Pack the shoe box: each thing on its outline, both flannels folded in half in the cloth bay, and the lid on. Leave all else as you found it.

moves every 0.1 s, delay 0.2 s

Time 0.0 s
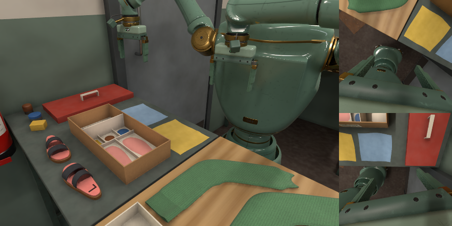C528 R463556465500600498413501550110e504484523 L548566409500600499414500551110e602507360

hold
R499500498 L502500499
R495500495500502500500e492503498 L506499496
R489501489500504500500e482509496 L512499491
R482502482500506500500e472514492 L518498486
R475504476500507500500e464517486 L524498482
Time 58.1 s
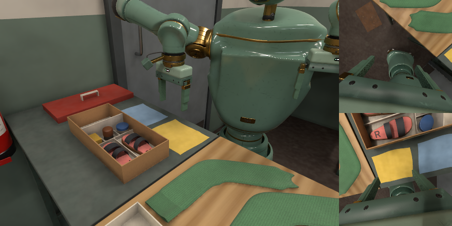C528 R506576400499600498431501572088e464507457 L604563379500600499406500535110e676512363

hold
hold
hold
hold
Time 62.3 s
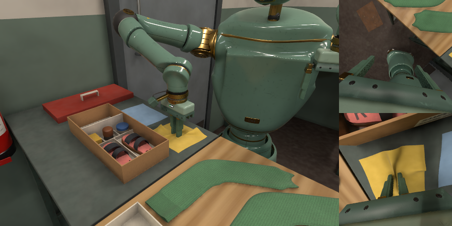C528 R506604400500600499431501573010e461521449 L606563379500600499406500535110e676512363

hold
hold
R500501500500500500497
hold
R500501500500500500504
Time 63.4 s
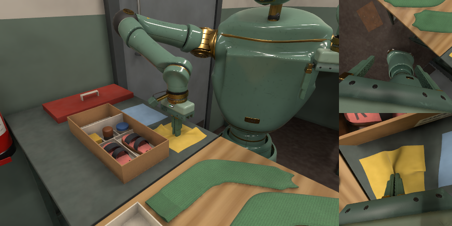C528 R507604400500600498431501573002e461521450 L606563379500600499406500535110e676512363

hold
R500499500
R500495500
R500489500
R501484501
R500479501
R500477500
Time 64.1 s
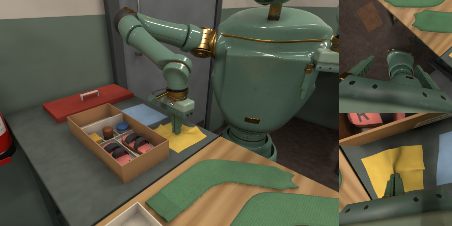C528 R507601400500600498431501573002e462519451 L606563379500600499406500535110e676512363

R500476500e501491507
R500476500e501492507
R500476500e502491506
R501477500
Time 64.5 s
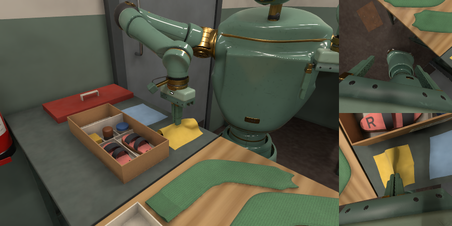C528 R506591400500600498431501573002e462515454 L606563379500600499406500535110e676512363

R501477500
R500478501
R500481501
R500485501
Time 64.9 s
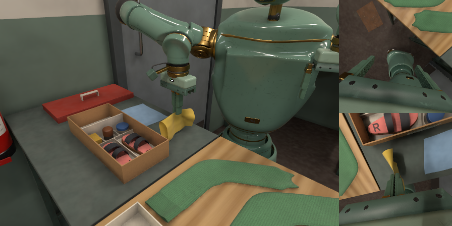C528 R507581400500600498431501573002e464510456 L606563379500600499406500535110e676512363

R500489501
R500493500
hold
R500499500
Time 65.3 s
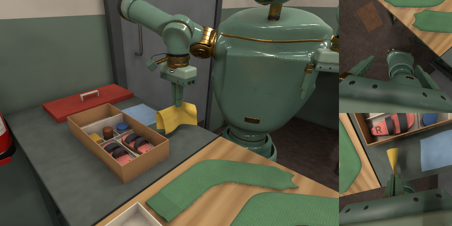C528 R507576400500600498431501573002e464507458 L606563379500600499406500535110e676512363

hold
hold
hold
hold
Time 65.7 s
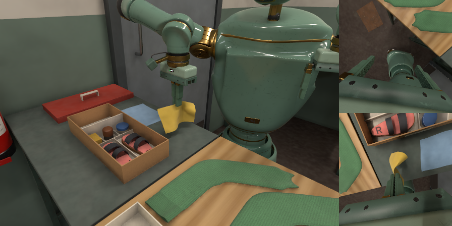C528 R506576400500600499431501573002e465507458 L606563379500600499406500535110e676512363

hold
hold
hold
hold
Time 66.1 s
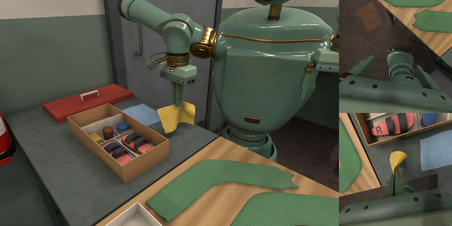C528 R506576400500600498431501573002e465507458 L606563379500600499406500535110e676512363

hold
hold
hold
hold
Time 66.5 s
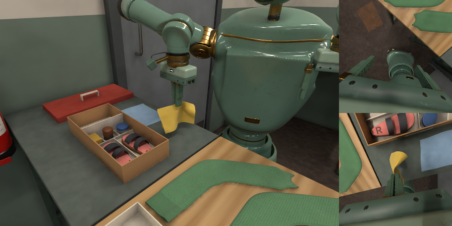C528 R506576400500600498431501573002e465507458 L606563379500600499406500535110e676512363

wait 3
R496498503
R492496506
R485493511e493510518
R479491515
R472490519
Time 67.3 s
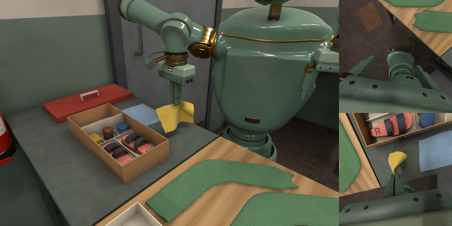C528 R503574402500600498431501573002e463509462 L606563379500600499406500535110e676512363

R467489521
R466489523
R466490523
R465491521e496525527
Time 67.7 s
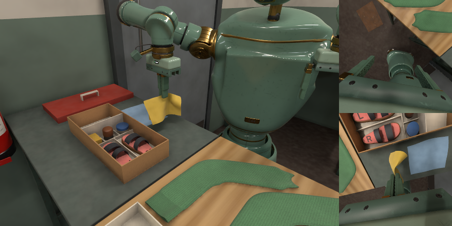C528 R492571409500600498431502573002e459517477 L606563379500600499406500535110e677512363

R464492519501499501500e497526522
R463494517
R463496515
R461497513
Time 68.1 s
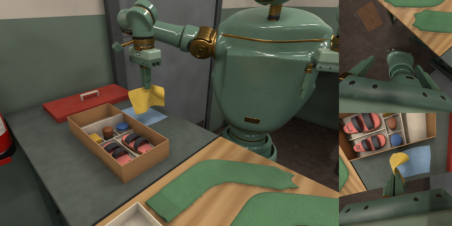C528 R477567417500600498431502572002e458528488 L606563379500600499406500535110e677512363

R459499511
R458500510
R459501510
R459501510
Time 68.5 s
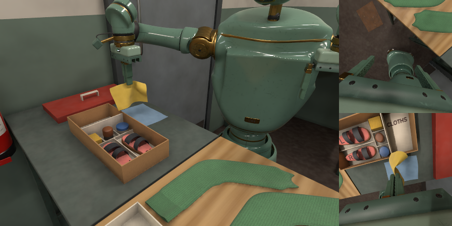C528 R458567423501600498431502572002e458535492 L606563379500600499406500535110e677512363

R459500509
R458500508
R459500508500499501500
R460501509
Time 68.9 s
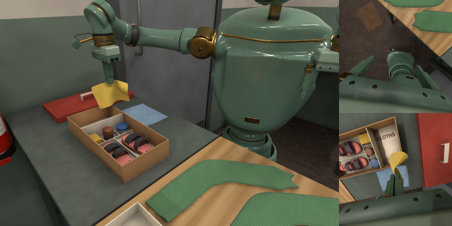C528 R443567426501600498430502572002e458537492 L606563379500600499406500535110e676512363

R460502509
R462508507
R466516505
R477523500
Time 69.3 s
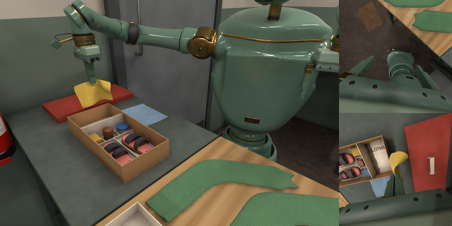C528 R425569429501600498430502571002e458534491 L606563379500600499406500535110e676512363

R488525496
R495520494
R499512495
R503506495
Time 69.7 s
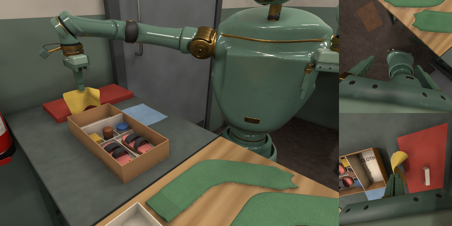C528 R418579428500600499430501571002e458533488 L606563379500600499406500535110e676512363

R507503493e498502498
R510502490
R511503489
R511502489
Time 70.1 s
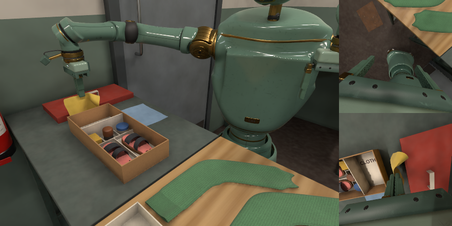C528 R420581426500600498430501571002e457533487 L606563379500600499406500535110e676512363

R511502490
R511502490
R512502489
R512503489
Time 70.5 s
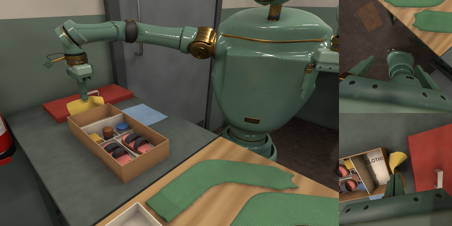C528 R425582421500600498430501571002e457531486 L606563379500600499406500535110e676512363

R511503490
R506502495
hold
hold
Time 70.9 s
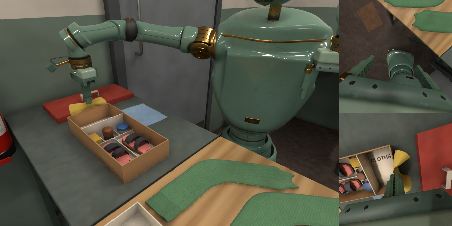C528 R429583417499600498430501571002e457530484 L606563379500600499406500535110e676512363

hold
R501499500
hold
hold
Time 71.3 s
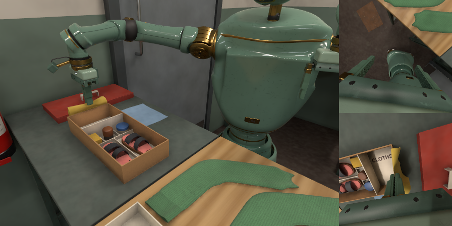C528 R429583417500600498430501571002e457530484 L606563379500600499406500535110e676512363

hold
hold
hold
hold
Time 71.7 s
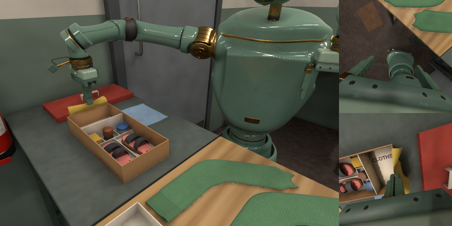C528 R429583417500600498430501571002e457530484 L606563379500600499406500535110e676512363

hold
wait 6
R501500498
R502501496
R504502493
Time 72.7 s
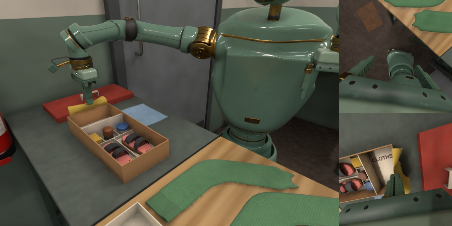C528 R429583417500600498430501571002e457530484 L606563379500600499406500535110e676512363

R506503490
R507504490
R508505491
R508505491
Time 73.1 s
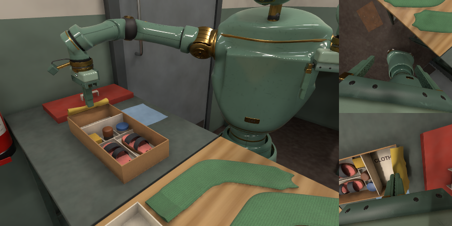C528 R432585413500600499430501571002e457528481 L606563379500600499406500535110e676512363

R507505492
R507505493
R507504494
R505503495
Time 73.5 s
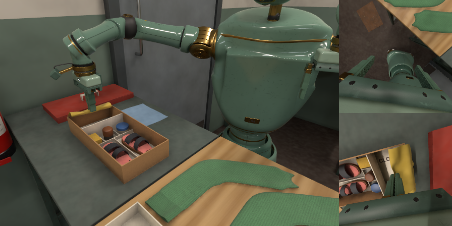C528 R435588409500600499430501571002e457526478 L606563379500600499406500535110e676512363

R503502497
R502501498
hold
hold
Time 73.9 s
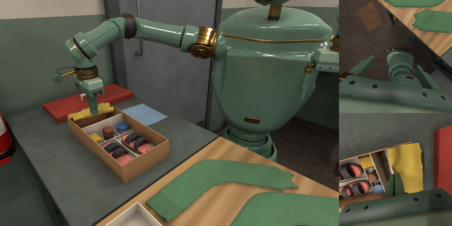C528 R436589408500600498430501571002e457526477 L606563379500600499406500535110e676512363

R500499501
hold
hold
hold
